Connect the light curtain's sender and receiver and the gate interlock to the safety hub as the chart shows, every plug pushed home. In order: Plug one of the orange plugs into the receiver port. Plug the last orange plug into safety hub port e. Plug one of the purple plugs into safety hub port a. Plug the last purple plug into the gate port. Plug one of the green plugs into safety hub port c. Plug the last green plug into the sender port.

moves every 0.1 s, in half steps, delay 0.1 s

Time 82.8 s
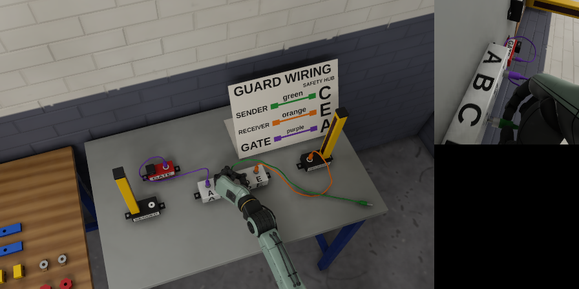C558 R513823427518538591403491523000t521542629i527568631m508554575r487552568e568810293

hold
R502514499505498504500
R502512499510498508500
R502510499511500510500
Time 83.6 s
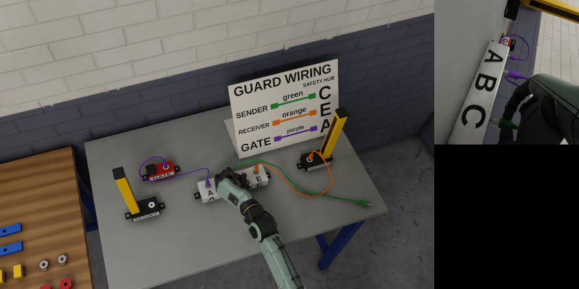C558 R513823427514531594404481521000t522541629i528568631m508554575r487552568e569811290

R500510500
R500514500t505514493
R499516498
R498518501
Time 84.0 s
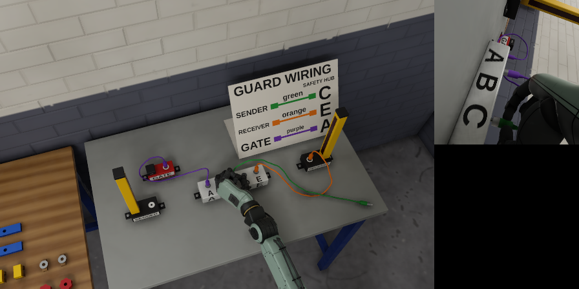C558 R513823427514529595404479520000t522541629i527568631m508554575r487552568e570811289

R498520501
hold
R499518498
hold
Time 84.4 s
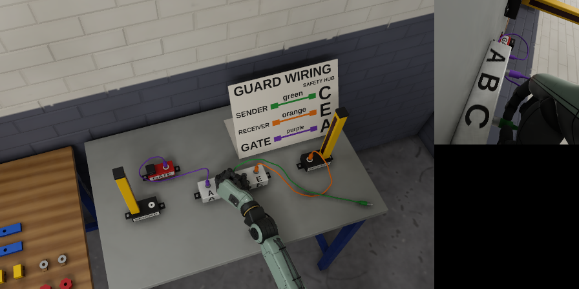C558 R513824427514529595404479520000t522541629i527568631m508554575r487552568e570811290

hold
hold
R496518498t506516491i500485491
Rt507519490i501482490
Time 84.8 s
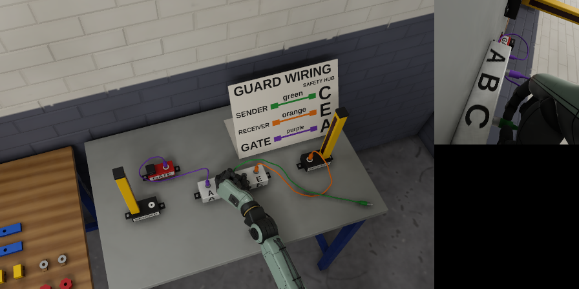C558 R513824427514529595404479521000t522541629i527568631m508554575r487552568e570811289

R496522498t507520489i501482489
R496524498i502483490
R496526500
R496528500
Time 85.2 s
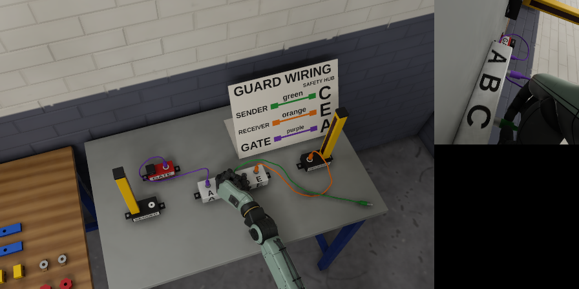C558 R514824427514528595404479520000t521541628i524568631m508554575r487552568e570811289

R496532500t503519490i504482489
R497530499
R497532499
R498532501
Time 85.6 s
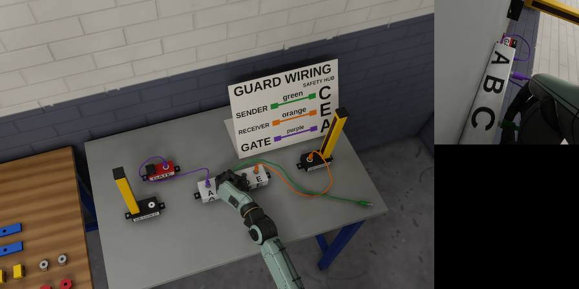C558 R513826427514528595404479520000t518542628i524568631m508554575r487552568e570811289

hold
hold
R497520499
R498512501
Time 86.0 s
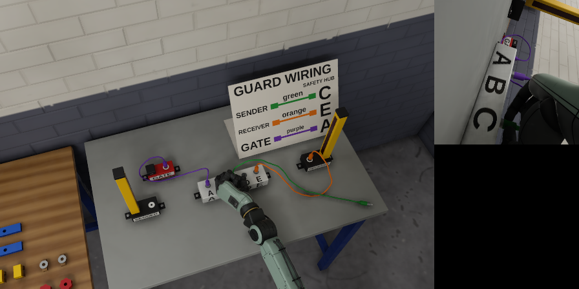C558 R513827427514528595404479520000t517543628i524568631m508554575r487552568e570811290

R498504501
R498498501
R498496501
R498496501
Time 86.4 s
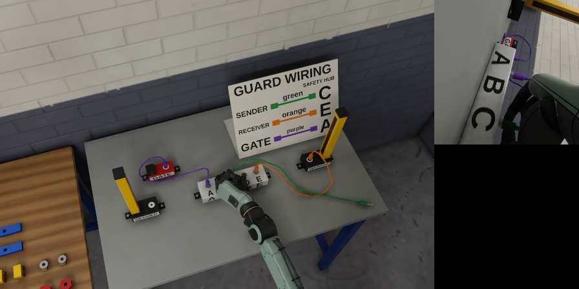C558 R513826427514530594404480521000t519542628i524568631m508554575r487552568e570812289

R498502501
R498508501t504514493i503486492
Rt501505498i501495498
R499506498t500499500i499500500
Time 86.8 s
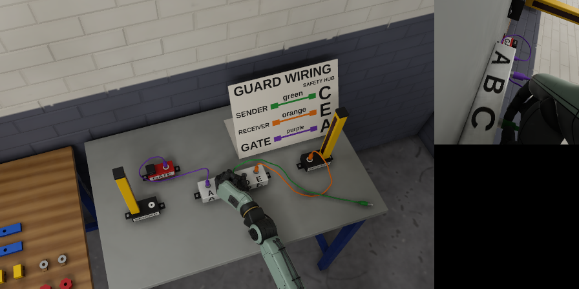C558 R513826427514529595404480521000t519542628i526568631m508554575r487552568e570811289

R498502494i499501500
R499498487t501499500i500501500
R496490472t501499500i500501499
R496484460t500497500i499503499
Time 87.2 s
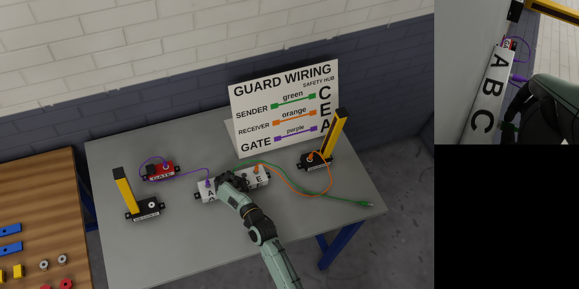C558 R513826425514530594404480521002t519541628i525570632m508554575r487552568e570812288

R496476460t501494500i499508499m500499505r500498504
R496474467t502495500m500499507r500497507
R496482483m500500507r500497508
Rt502500500m500500507r500499507
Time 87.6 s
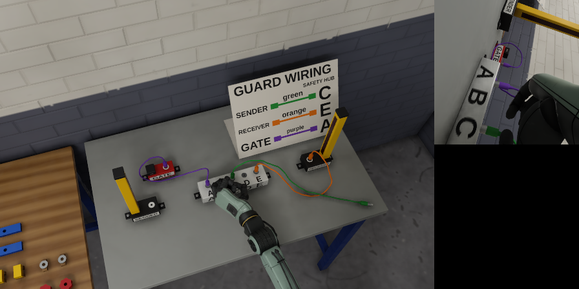C558 R512821417514529595404480521011t520535628i524577630m508553581r487549573e572813282

Rm500500506r500500505
Rm500499505
R503498498t501499501i500501500
R514488489499502503500
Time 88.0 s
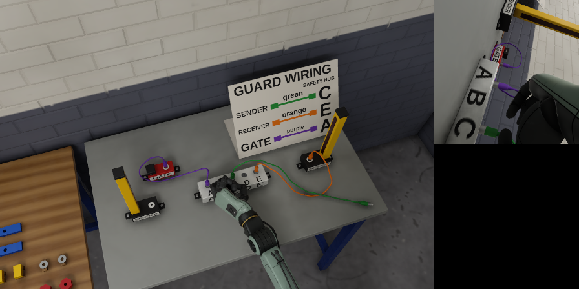C558 R512821417514529595404480521011t522535628i524578631m508552588r487549579e572813281

R529478479498504504500m500500501
R545470469497506507500
R556464462495508508500
R573458458494512509500
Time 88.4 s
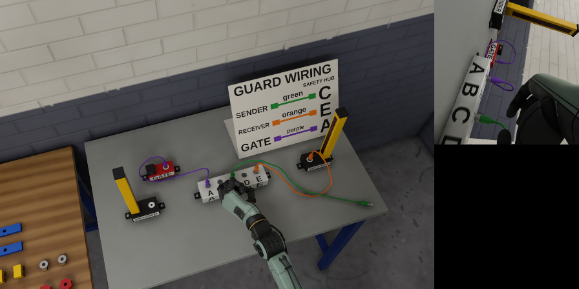C558 R519815411516532593406477524012t523534629i524579631m508552590r487549579e575814276

R588456456490518511500
R600460460485524514500
R612466467482528516500
R618478477479532516500
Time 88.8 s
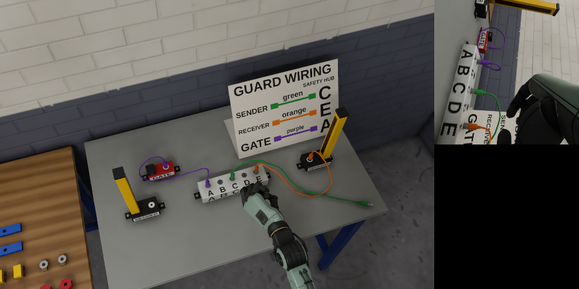C558 R540807401525542587413470539012t523534629i524579631m508552590r487549579e580815265

R620490488476536518500
R623502500474542519500
R621512508474544519500
R620518514475546521500
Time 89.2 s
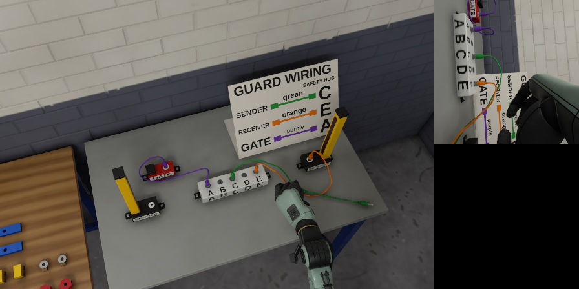C558 R567806398538561569432468566012t523534629i524579631m508552590r487549579e581815263

R621522518475548523500
R619524519476548522500
R619524519478550521500
R619526519478550521500
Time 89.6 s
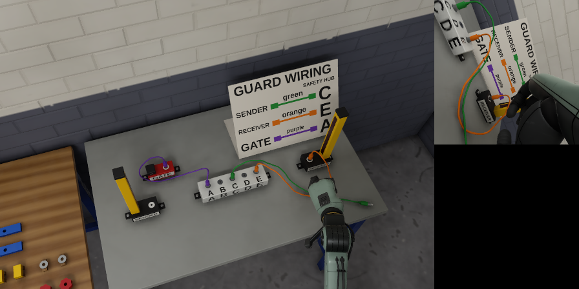C558 R594812400545579541465473590012t523534629i524579631m508552590r487549579e580815273

R619528519479548518500
R614530520482544516500
R603532517483540513500
R587536514483534511500
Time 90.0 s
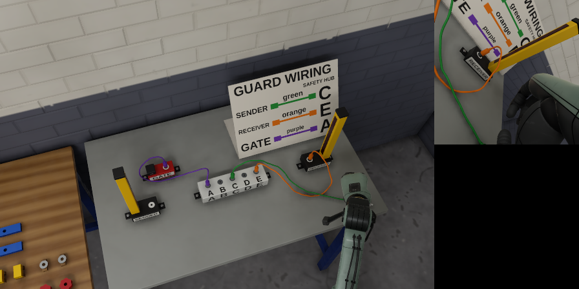C558 R619819402541590513501485599012t523534629i524579631m508552590r487549579e584812289

R566538510486524509500
R540538508489514505500
R519534504492508503500
R507520503496504500500
